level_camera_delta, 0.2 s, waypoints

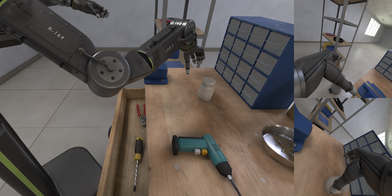R 200 268 596, 25 97 -3, 54 -11 84, 81, tips 13 -10 103, 18 89 104, 3 90 105, -11 90 102, -24 88 86. L -225 106 861, 81 55 -21, -27 4 -96, 81, tips 13 10 103, 18 -89 104, 3 -89 105, -11 -90 102, -24 -88 86. Camera 1286, 1 59 80, 100 -1 0

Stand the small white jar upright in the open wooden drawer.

R532490482479494486500t500500500 L500500500500500500500
